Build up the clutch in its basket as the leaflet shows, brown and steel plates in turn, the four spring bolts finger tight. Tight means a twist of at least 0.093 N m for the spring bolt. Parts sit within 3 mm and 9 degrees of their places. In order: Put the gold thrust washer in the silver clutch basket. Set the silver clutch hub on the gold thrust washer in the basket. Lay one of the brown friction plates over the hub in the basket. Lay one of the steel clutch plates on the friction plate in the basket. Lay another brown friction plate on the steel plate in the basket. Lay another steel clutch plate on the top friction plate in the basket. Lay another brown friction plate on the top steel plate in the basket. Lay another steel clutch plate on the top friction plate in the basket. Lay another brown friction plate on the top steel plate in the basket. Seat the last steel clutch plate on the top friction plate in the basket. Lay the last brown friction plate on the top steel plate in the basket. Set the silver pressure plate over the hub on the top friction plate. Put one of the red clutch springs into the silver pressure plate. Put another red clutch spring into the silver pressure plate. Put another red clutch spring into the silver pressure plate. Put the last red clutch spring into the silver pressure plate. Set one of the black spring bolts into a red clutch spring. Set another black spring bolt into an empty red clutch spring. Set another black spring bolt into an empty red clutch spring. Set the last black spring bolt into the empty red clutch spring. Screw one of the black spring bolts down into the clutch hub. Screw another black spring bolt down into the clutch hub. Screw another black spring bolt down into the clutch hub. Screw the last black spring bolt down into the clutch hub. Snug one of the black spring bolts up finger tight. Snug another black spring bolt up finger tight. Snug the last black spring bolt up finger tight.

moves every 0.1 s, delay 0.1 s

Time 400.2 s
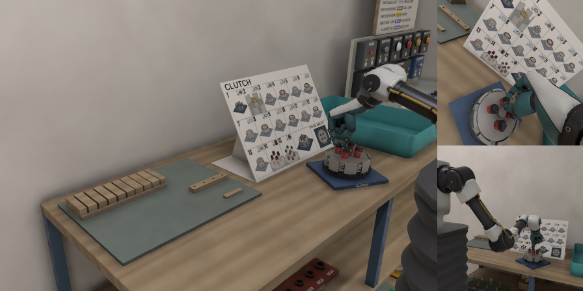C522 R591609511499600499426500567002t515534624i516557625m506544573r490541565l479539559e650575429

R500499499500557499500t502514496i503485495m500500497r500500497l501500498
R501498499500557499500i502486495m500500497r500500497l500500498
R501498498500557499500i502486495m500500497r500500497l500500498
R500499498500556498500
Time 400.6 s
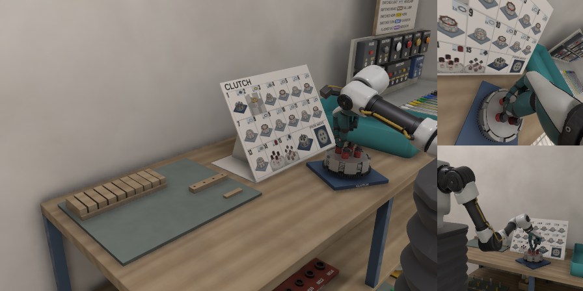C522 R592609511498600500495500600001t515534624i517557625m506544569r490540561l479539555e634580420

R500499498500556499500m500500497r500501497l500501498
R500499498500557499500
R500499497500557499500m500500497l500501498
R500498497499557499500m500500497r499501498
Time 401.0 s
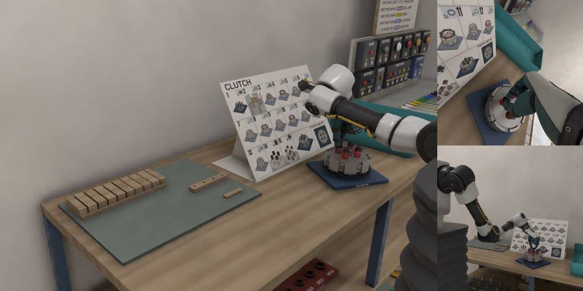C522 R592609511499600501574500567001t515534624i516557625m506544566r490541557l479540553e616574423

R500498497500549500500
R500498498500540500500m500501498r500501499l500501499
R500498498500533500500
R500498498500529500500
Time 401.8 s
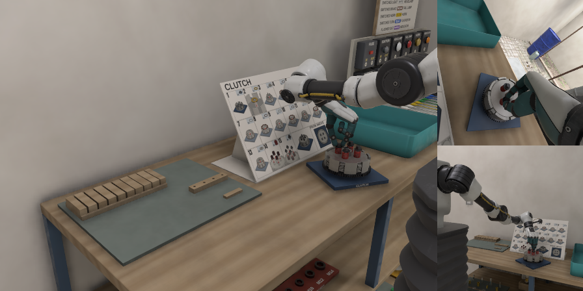C522 R592609511500600501599500488002t515534624i516557625m506546563r490542556l478542551e599548441

R500497498500494500500t500507498i501494498
R500495499500487500500t500499500i500501500r500499500
R500496498500475500500t500497500i500502500r501499500
R500496498500466500500t500495500i500504500
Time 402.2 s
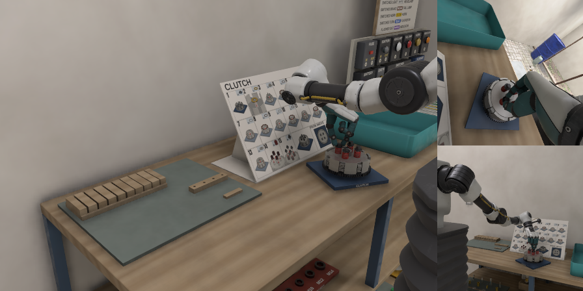C522 R592608511500600500600500500004t515533624i516558626m506546563r490542556l478542551e601551439

R501498498500459500500i499506500m500499503r500499502l500499502
R501498499501452500500m500499504r500499504l500499503
R501499499501447500500m500499507l501497504
R501498499500445500500m500500505r500499506l501499505
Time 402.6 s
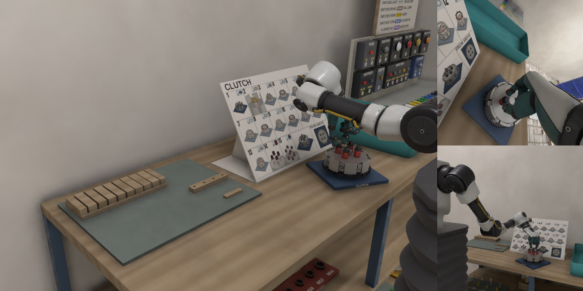C522 R592608511500600500582500557010t515529624i515564626m506544566r490541559l478541553e609568428

R500498500500445500500m500499506
R500498500500445500500r499500504l500500503
R499499499501445500500m500500503r500500502
R499498499501445500500r500500502l500500502
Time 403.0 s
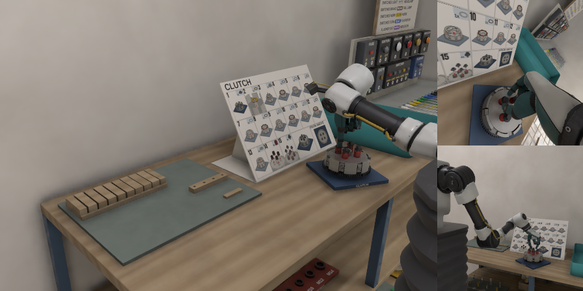C522 R592608511500600500520500598010t515529624i515565626m506543573r490540564l479539558e625578420

R499499499500445501500m500500501
R499498499499445501500m500500501
R499498499499446501500
R500498499500446501500
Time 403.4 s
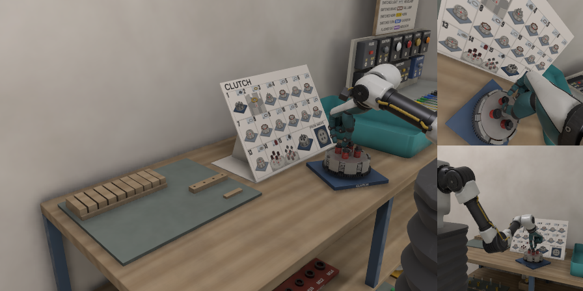C522 R591608511501600500446501584010t515529624i515565626m506543574r490540566l478539559e644578423

R500498500499448501500
R499499499499447501500
R499499499499448501500
R499499499499453501500
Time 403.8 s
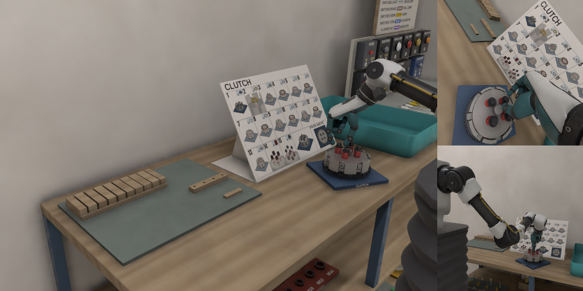C522 R591609511501600501403501526010t515529624i515565626m506543574r490540566l478539560e651570435

R500498500499461500500
R499498499499476500500
hold
hold
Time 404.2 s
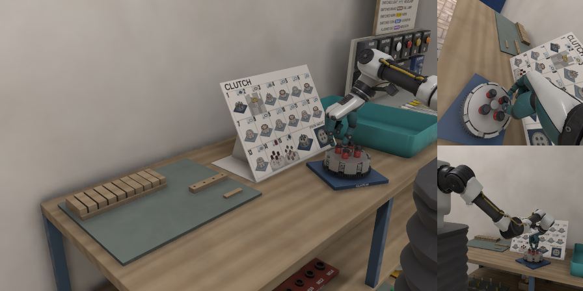C522 R591609511500600500402500482010t515529624i515565626m506543574r490540566l478539560e642562444

R501498498500500500500
hold
hold
hold
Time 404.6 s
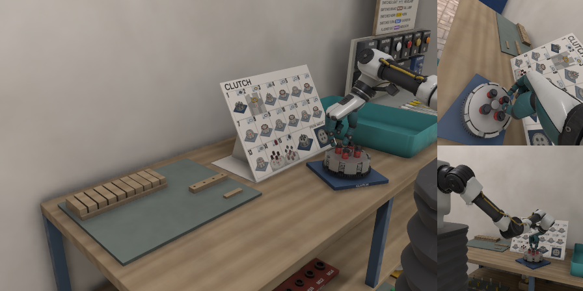C522 R591609511500600500402500481010t515529624i515565626m506543574r490540566l478539560e642562445

hold
R500498498500496500500t500505500i501494500
R500498497500492500500
R500498497500493500500t500505500i501493500
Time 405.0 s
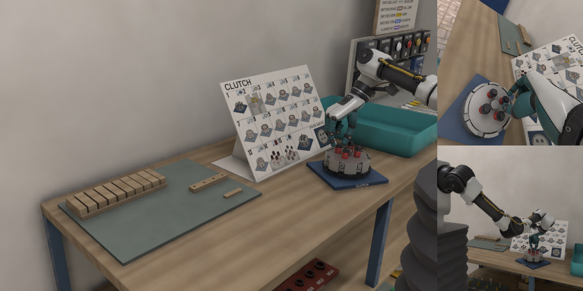C522 R591609511500600500403500477007t515531624i516562626m506543574r490540566l478539560e642561445

R500498498500499500500t500505500i501494500
R500498499500511500500t499500500i501494500
R501499499501524500500t500503499i500496499
R501499498501537500500t501509497i501492497m500500498r500500499l501500499
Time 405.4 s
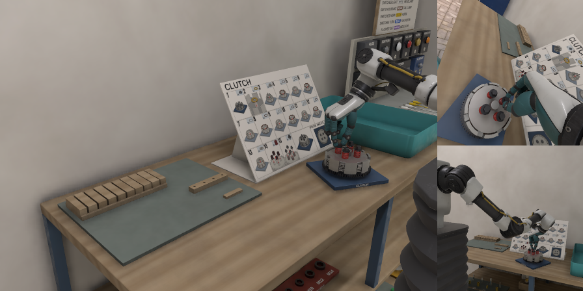C522 R591609511500600499401500483003t515533625i517557627m506544574r490540566l478539560e642561445

R501499498500547500500t502515495i502488494m500500497r500500497l501500497
R501499499500551500500t502516495i502485494m500500497
R500499499500552500500t503515495m500500497r500500497l500500497
R500499498501553500500m500500497r500500497l500500498
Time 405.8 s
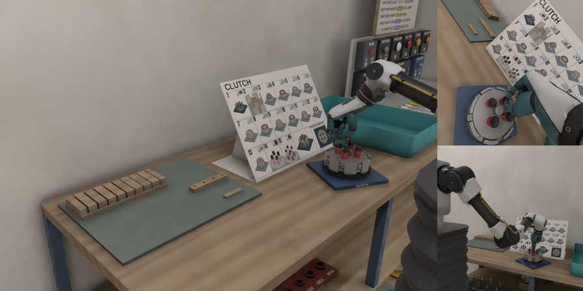C522 R591609511500600499411501545000t514535624i516557626m506544571r490540563l479540557e652570435

R500499498501555500500m500500497r500500497l500500498
R500499498501557500500m500500497r500500497l501501498
R501499498500558499500
R501499498500560499500m500500497r500501497l500501498
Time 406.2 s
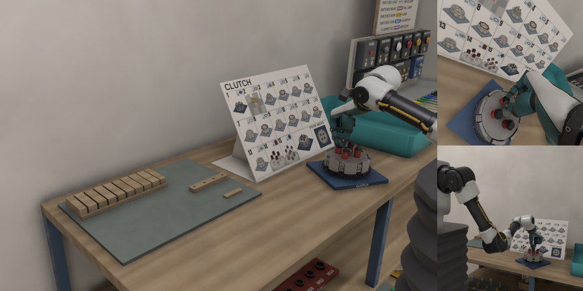C522 R592609511499600500466500594000t514535624i516557626m506544568r491540560l479540554e644579423

R500499498500560499500
R500499498500560499500m500500497l500500498
R500499498500561499500r499501499l500501498
R500498497500561499500
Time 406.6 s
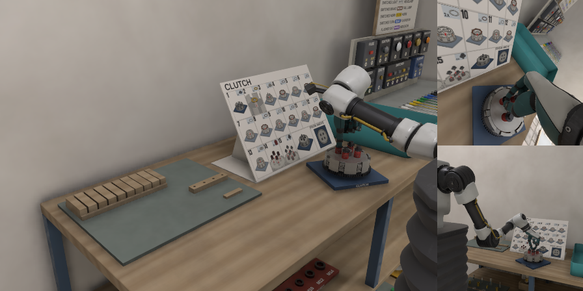C522 R592609511499600500547501588000t515535624i516557626m506544564r491541557l479541552e624578420

R500498497500558499500m500501498r499501499
R500498497499554499500
R500498497499545499500
R500498498499538500500r500501499
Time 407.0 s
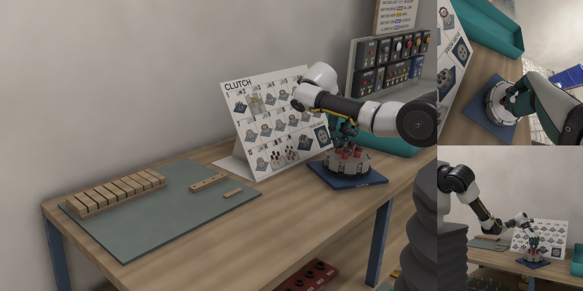C522 R592609511499600501596500529001t515535624i516557626m507545562r490542556l478542551e608565430

R499498498500533500500
R500498498500525500500
R500498498500513500500
R500498498
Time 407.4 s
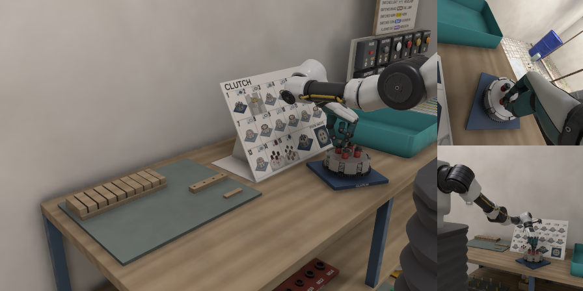C522 R592609511500600501600500491001t515535624i516557626m507545562r490543556l478542551e600549440

hold
hold
R500497498500494500500t501507498i501492497
R500495498500487500500t500501500i500500501
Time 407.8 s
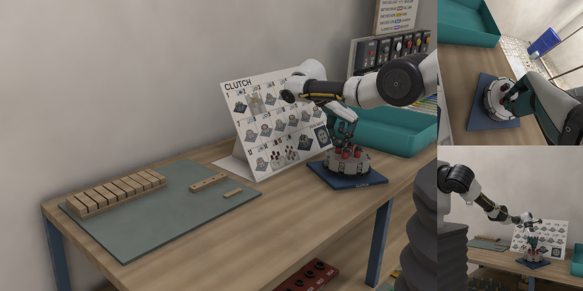C522 R592609511500600500599500488001t515535624i516557626m507545562r490543556l478542551e600548441

R500495498500475500500t500498500i500502500
R500496498500464500500t500496500i500503500
R501499498500457500500t500493500i499506499m500500502r500499502l500499501
R501499499501451500500t500495500i499507498m500499507r500498506l500498505
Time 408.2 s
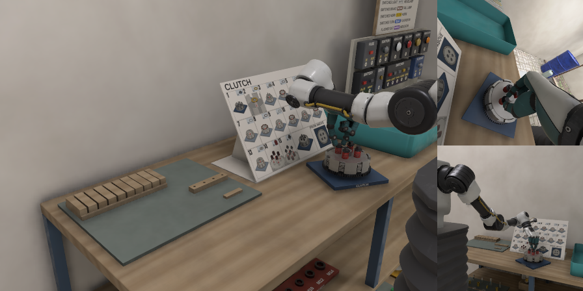C522 R592608511500600500596500527006t515532624i516560626m507545562r490542556l478542551e605560434

R501499500501447500500t500498500i499504499m500499505r500499505l500499504
R500498500501445500500i500501500m500499507l501498504
R500498500500445500500m500500505r500500502l501499504
R500499499500445500500m500500505r500500502l501499504
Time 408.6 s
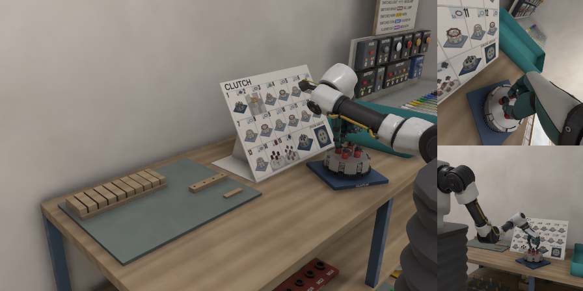C522 R592608511500600500554500584011t515529624i515566625m507543570r490541561l478539556e617575423

R500499499500445500500i500499500r500500502
R499498499501444500500r500500502
R499498500500444501500r500500502l500500501
R499498499500445501500m499500501r500500502
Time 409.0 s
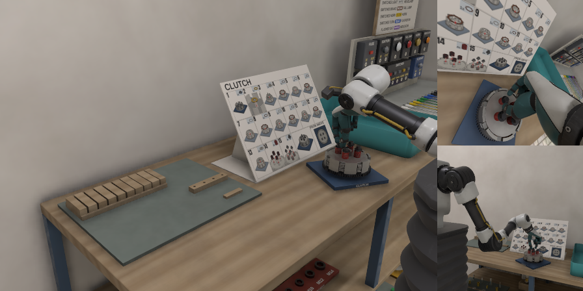C522 R592609511501600500489500599010t515529624i515565625m507544573r490541564l479539559e635580420

R499498499499446501500
R499498499499446501500r500499501
R499498500499447501500
R499499499499447501500
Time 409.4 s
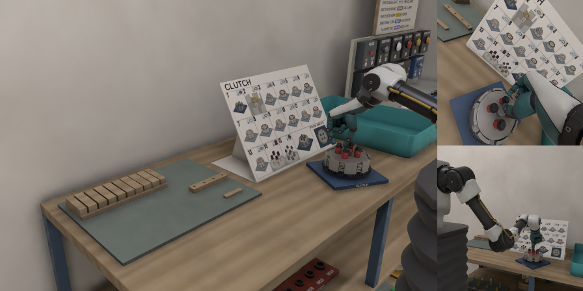C522 R591609511501600500418501557010t515529624i515565625m506543574r490540566l479539560e650575429

R499499499499449501500
R499499499499453501500
R500499499499462501500
R500499498499478501500
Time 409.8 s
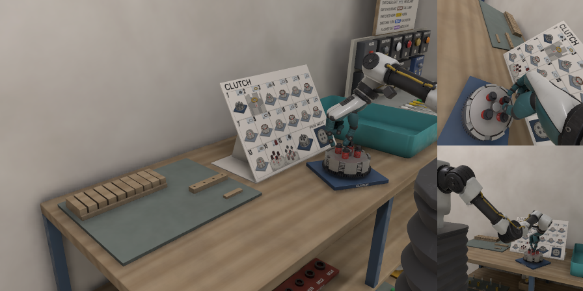C522 R591609511500600500400500493010t515529624i515565625m506543574r490540566l479539560e647565441

R500498498
hold
hold
hold
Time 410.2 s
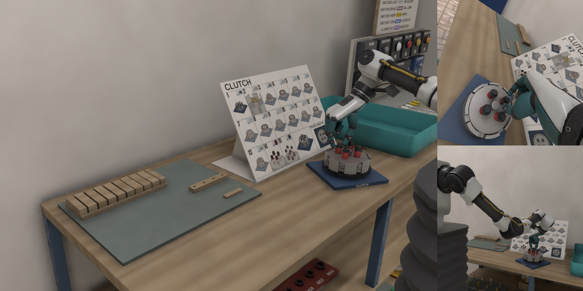C522 R591609511500600500402500481010t515529624i515565625m506543574r490540566l479539560e643562444

hold
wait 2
R500498499500503500500t500505500i500495500
R500497499500505500500
Ri500494500
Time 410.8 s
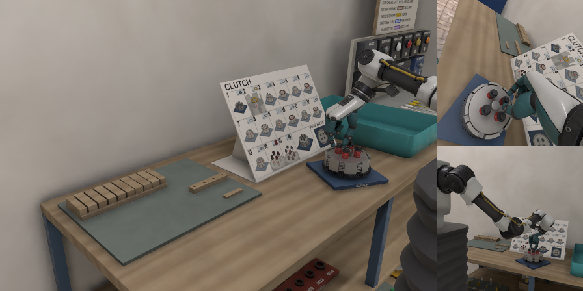C522 R591609511500600500402500482009t515530624i515564626m506543574r490540566l479539560e643562444

R500498498501504500500t500504500i501494500
R500498498500512500500t500499500i501494500
R500498498500524500500t500501500i500496500
R500499499500537499500t501507498i501494498m500500499r500500499l500500499
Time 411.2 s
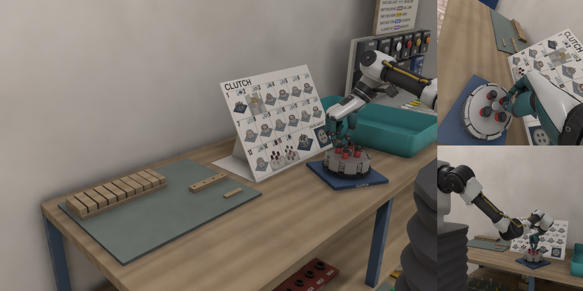C522 R591609511500600500400500492003t515532625i516557626m506544574r490540566l479539560e645564442

R501499499500546499500t502513496i502490496m501500497r500500497l501500498
R501499499501551500500t502516495i502486494l501500497
R501499499501552500500m500500497r500500497
R500499499501554500500i503485494m500500497r500500497l501501497
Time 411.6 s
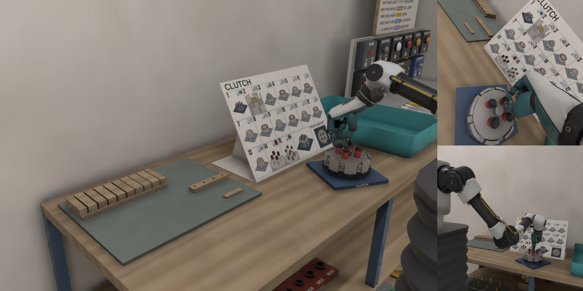C522 R591609511500600499413501548001t514534624i516556626m507544572r490540564l479539558e652572432

R500499499500556500500m500500497r500500497
R500499498500557499500t503515495m500500497r500500497l500500498
R500499498500557499500m500500497r500501497l500500498
R500499498500558499500
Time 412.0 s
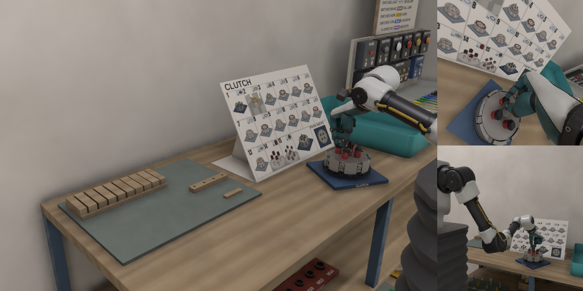C522 R592609511499600499470500595000t513535624i517556626m506544568r490540560l479540555e641579422

R500499498500558499500t505514495m500500497r500501498l500501498
R500499497500557498500
R500499497500557498500
R499499497499558499500m500501498r500501499l500501499
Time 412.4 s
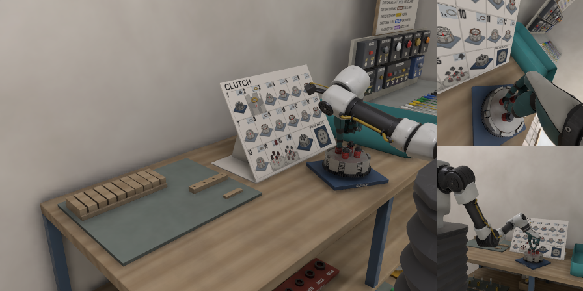C522 R592609511499600500547500588000t514534624i518556626m506544565r490541558l479540552e621577421

R499499498499558500500
R499498497499551499500
R499498497499541499500t506515496i501486495r499501499l500501499
R499498497499535500500
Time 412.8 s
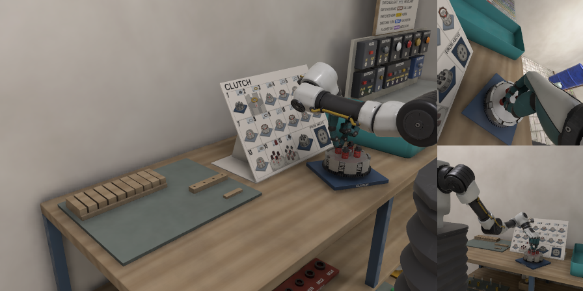C522 R592609511499600501595500530001t514534624i518556625m506545563r490542557l478541551e606563432

R499498497499531500500
R500498497499520500500
hold
hold
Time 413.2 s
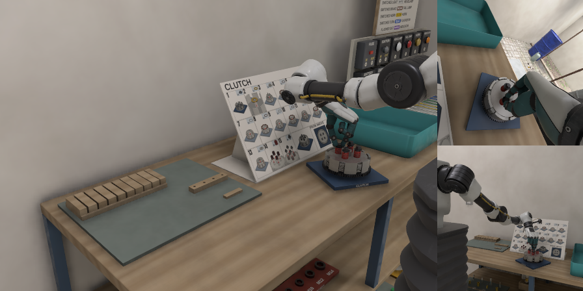C522 R592609511500600500599500489001t514535624i517556626m506545563r490542556l478542551e600548441

hold
R500497498500494500500t503507498i501492497
R500496499500487500500t499500500i500500501
R500496499500475500500t500498500i500502500
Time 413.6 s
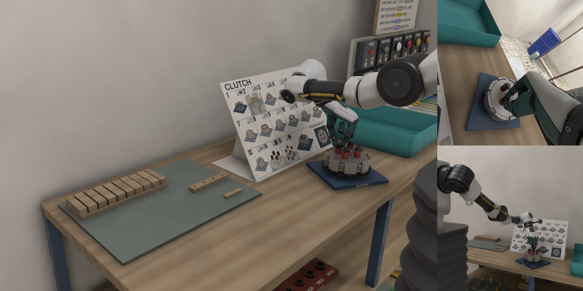C522 R592609511500600500600500491001t515535624i517557626m506545563r490542556l478542551e600549441

R500497498500465500500t500496500i500503499
R500499498501458500500t500493500i499507498m500500502r500499502l500499501
R500498499501452500500t500495500i498508498m500497504r501497503l501497503
R500499499500447500500t501499500i499505500m500500505r500499506l500499504
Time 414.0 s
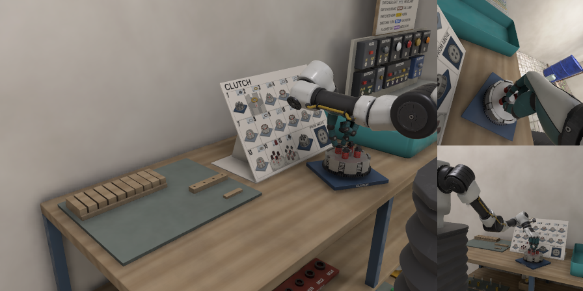C522 R592609511500600500594500534007t514530624i517561626m506545563r490542556l478542551e607564431

R501499499500444500500i499501500m500500504r500499504l501499503
R500499500501444500500i500498501m500500502r500500503l501499505
R500498500501445500500i500498500m500501504r500500502
R499498500500444500500r500500502l500500504
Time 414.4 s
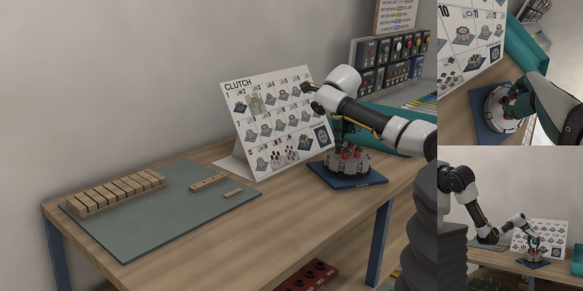C522 R592609511500600500545500589010t515529624i515566625m507544568r490540562l479539556e621577421

R499498499500444500500m500501503r500500502l500500502
R499498499500444501500m500500502r500500502
R499498499500445501500r500500502
R499498500500445501500m500500502
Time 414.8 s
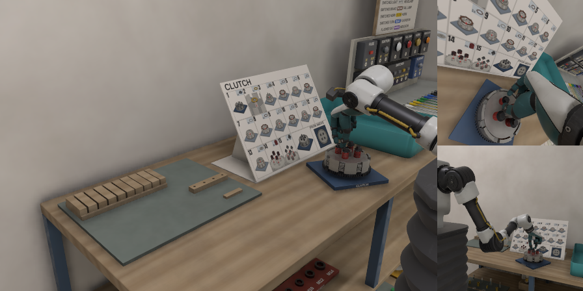C522 R592609511501600500469500595010t515529624i515564625m507544572r490540564l479539559e640579421

R499499499499446501500
R499498500499447501500m500499501
R499499500499448501500
R500499499499449501500
